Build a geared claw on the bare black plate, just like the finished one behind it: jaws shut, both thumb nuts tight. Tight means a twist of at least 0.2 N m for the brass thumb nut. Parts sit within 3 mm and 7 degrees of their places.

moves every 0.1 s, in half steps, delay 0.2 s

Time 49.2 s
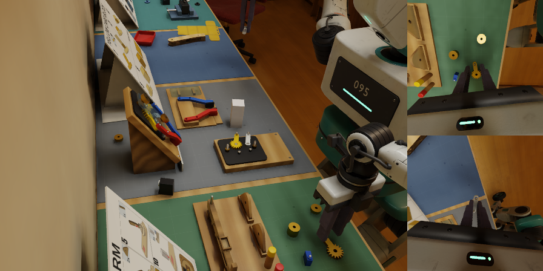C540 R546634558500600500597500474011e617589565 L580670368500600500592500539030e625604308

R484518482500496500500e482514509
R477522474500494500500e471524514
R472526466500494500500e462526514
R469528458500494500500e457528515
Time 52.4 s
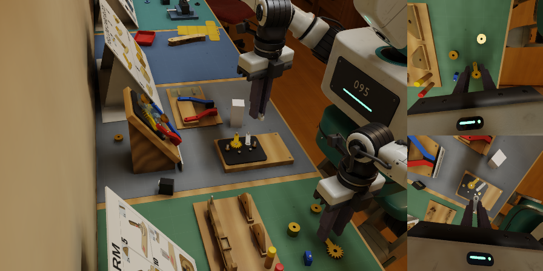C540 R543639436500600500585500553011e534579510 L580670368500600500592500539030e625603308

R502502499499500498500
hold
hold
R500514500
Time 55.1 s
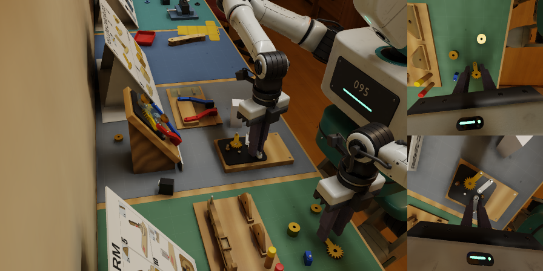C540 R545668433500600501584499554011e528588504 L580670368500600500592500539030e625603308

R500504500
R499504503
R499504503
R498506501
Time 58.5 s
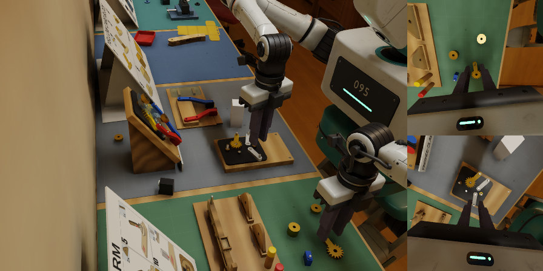C540 R546658433500600500584500554020e530585507 L580670368500600500592500539030e625603308

R472450531500480500500
R461448548500472500500
R455456561502466499500e516506563
R452470567502464499500e519512564
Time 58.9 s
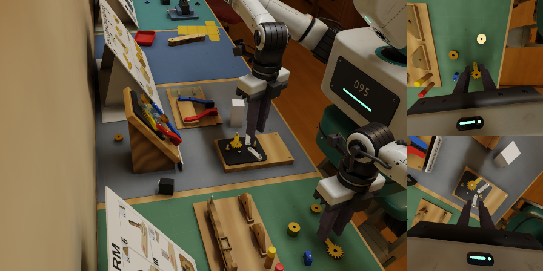C540 R542651437500600500579500561030e531584511 L580670368500600500592500539030e625603308

R451480568501464502500
R448484568501464502500
R447488571503464501500
R447492573503464501500
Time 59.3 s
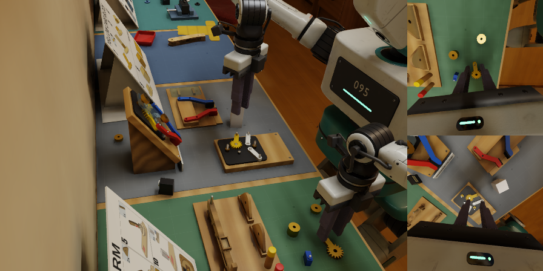C540 R532643451501600499560500580029e535588526 L580670368500600501592500539030e625603308

R447496573500464500500
R444500573500464500500e522522543
R444506573503464501500e522518538
R446510572503466501500e520518532
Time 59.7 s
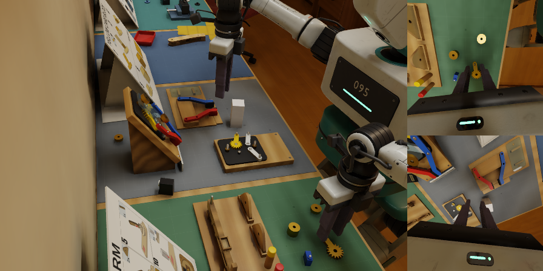C540 R520641467501600499536500593029e539594537 L580670368500600501592500539030e625603308

R445520570501468502500
R446528569501468502500
R449538565501472502500
R452548558501476502500
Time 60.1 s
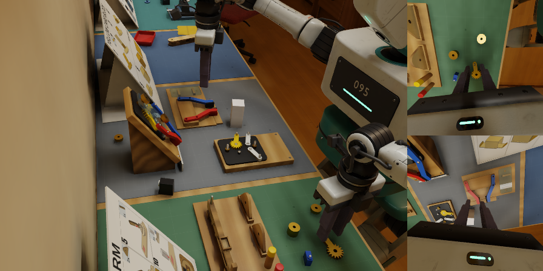C540 R508644482501600500511500599029e544599545 L580670368500600501592500539030e625603308

R459560547501482502500
R467568537501486502500
R478558525501492502500
R488542515
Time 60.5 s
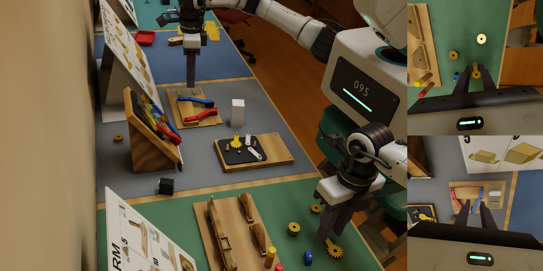C540 R498654495501600500493500600029e547605549 L580670368500600500592500539030e625603308

R494522506
hold
hold
hold
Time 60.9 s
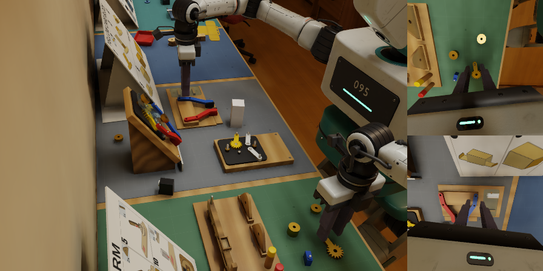C540 R495664499501600500489500599029e548608551 L580670368500600500592500539030e625603308

L500502500
L500504500
L500506500
L500508500
L500510500
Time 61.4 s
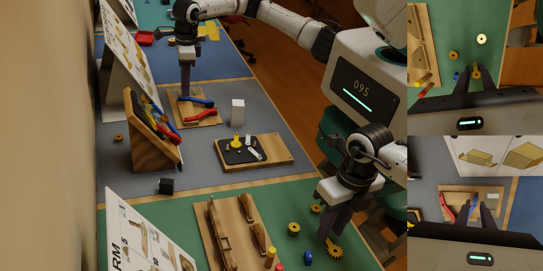C540 R495664499500600500490500599029e548608551 L580670368500600500592500539030e625603308

L500510500
L500510500
L502508499
L502508499
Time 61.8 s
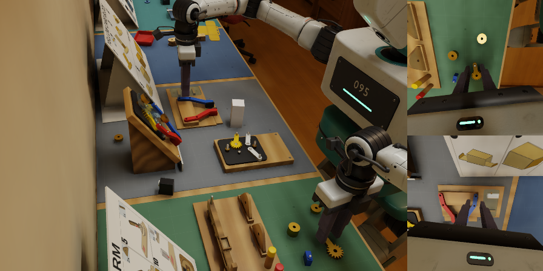C540 R495664499500600500490500599029e548608551 L580672368500600500592500539030e625604308

L500510500
L498510501
L500510500
L500508500
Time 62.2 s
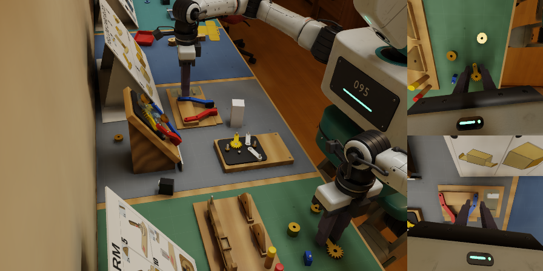C540 R495664499500600500490500599029e548608551 L580674368500600500592500540030e625605308

L501506502
hold
hold
hold
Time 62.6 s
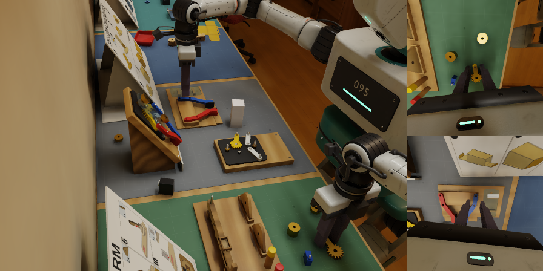C540 R495664499500600500490500599029e548608551 L580676368500600500592500540030e625606308

L499500498500498500470
hold
hold
hold
hold
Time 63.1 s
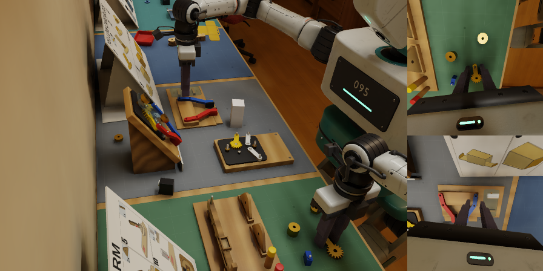C540 R495664499500600500490500599029e548608551 L580676368500600500592500540030e625606308

hold
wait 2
L498486501500492500500
L497470502500482500500
L493456504500472500500
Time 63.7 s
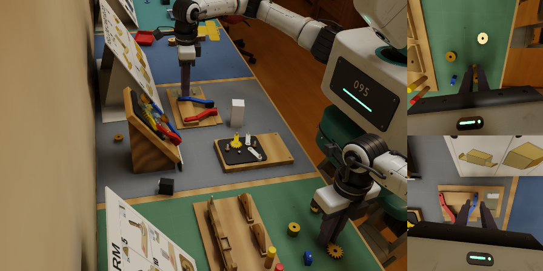C540 R495664499500600500490500599029e548608551 L580676368500600500592500540012e625606308

L492450505500466500500
L488450507500464500500
L485456510500462500500
L482462513499462498500e480468513
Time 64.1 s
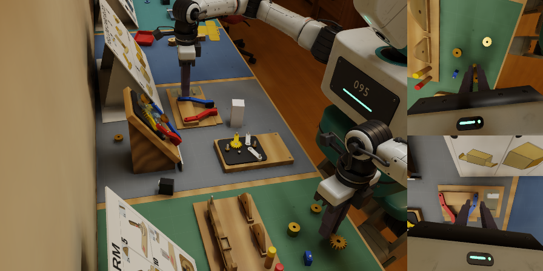C540 R495664499500600500490500599029e548608551 L579667369499600500582500557012e624602309

L482466516502462499500
L478472518500462500500
L477476519500464500500
L475480520500464500500
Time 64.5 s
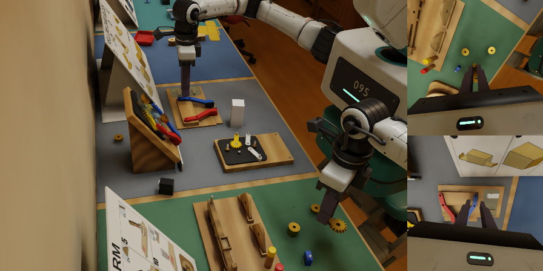C540 R495664499500600500490500599029e548608551 L575659372500600500562500578012e620596311

L474484523501462502500
L475488525501462502500
L474492526500464500500
L472494527500464500500e470480524
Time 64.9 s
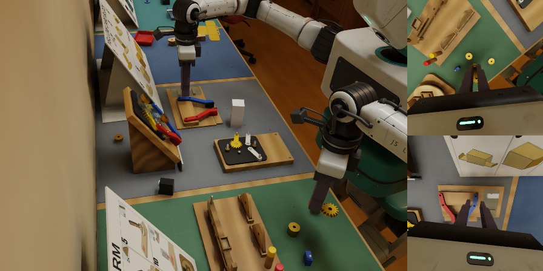C540 R495664499500600500490500599029e548608551 L570654376499600500537500593012e613592316

L472496527501462502500e472478527
L474496526501462502500
L476496526500464500500
L478498528500464500500
